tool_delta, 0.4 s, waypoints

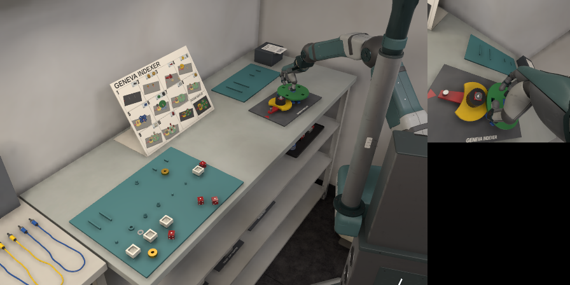R 311 860 1536, 0 100 0, -37 0 93, 16, tips 17 25 106, 17 69 107, 7 43 74. Base. Camera 960, 0 60 80, 100 1 0

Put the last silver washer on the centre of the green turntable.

R500500500500500500501t500500500i500500500m500500499 B499500533
